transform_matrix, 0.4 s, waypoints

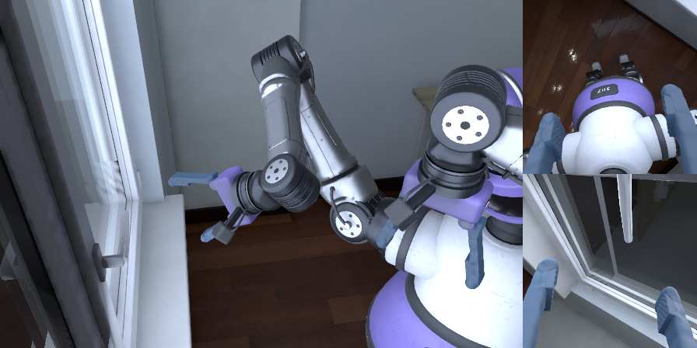R 312 -458 1367, 17 -83 -53, 1 -53 85, 100. L 302 -61 1482, 0 0 -100, 0 -100 0, 100. Camera 782 37 1950, -64 -47 -61, -59 81 -1
right matrix: 0.985 0.011 0.171 0.312 0.151 -0.534 -0.832 -0.458 0.082 0.846 -0.527 1.367; gripper: 0.100
left matrix: 1.000 0.000 0.001 0.302 0.000 -1.000 -0.001 -0.061 0.001 0.001 -1.000 1.482; gripper: 0.100

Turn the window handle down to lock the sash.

right matrix: 0.985 0.006 0.172 0.334 0.163 -0.354 -0.921 -0.498 0.055 0.935 -0.350 1.341
left matrix: 1.000 0.000 0.000 0.302 0.000 -1.000 0.000 -0.061 0.000 0.000 -1.000 1.482
